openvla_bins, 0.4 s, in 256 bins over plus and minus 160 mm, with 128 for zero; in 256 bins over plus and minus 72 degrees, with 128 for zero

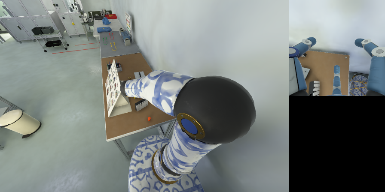R 131 -46 579, 79 -5 61, 20 96 -18, 98, tips 0 -61 147, 48 28 147, -48 28 147. Base. Camera 1560, 0 -66 -75

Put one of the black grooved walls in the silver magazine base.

123 92 202 150 100 164 139 128 136 128 123 126 128 133 126 128 128 128 128
